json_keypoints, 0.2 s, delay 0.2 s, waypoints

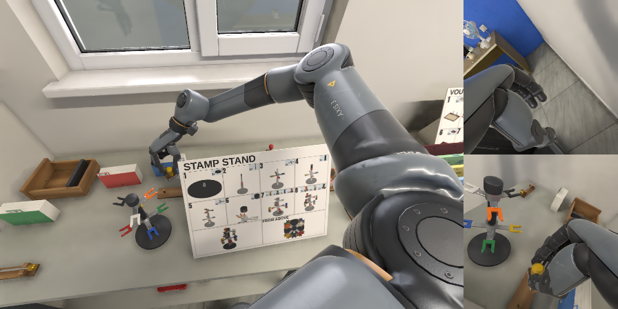R 569 -60 149, -25 9 -96, 32 95 0, 12, tips 17 29 124, 24 58 126, 6 58 125, -14 43 56. L 378 445 262, 0 0 -100, 91 -42 0, 42, tips 16 -18 123, 26 -76 124, 6 -76 124, -13 -40 67. Base. Camera 120 -40 626, 61 -35 -72, -49 -87 0
{"right": {"points": [599.1, -70.7, 264.7, 563.6, -75.8, 149.1, 574.0, -45.2, 149.0], "thumb": [16.6, 28.8, 123.6], "index": [24.4, 57.7, 125.6], "middle": [5.6, 57.6, 124.9], "ring": [-13.6, 42.8, 56.2]}, "left": {"points": [377.9, 444.9, 382.3, 406.1, 432.3, 262.3, 350.1, 458.3, 262.3], "thumb": [16.1, -17.7, 123.2], "index": [26.2, -75.7, 124.2], "middle": [5.6, -76.3, 124.1], "ring": [-13.1, -40.4, 66.6]}, "base": [0.0, 0.0, 0.000]}

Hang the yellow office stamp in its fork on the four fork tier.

{"right": {"points": [609.1, -16.0, 257.0, 576.6, -16.9, 141.0, 582.4, 2.2, 141.0], "thumb": [18.4, 38.8, 120.8], "index": [23.4, 48.8, 122.6], "middle": [5.6, 55.4, 124.1], "ring": [-13.4, 42.4, 56.4]}, "left": {"points": [378.4, 444.8, 382.2, 406.5, 432.2, 262.2, 350.6, 458.1, 262.2], "thumb": [16.3, -17.7, 123.2], "index": [26.2, -76.6, 124.2], "ring": [-13.2, -40.4, 66.7]}}
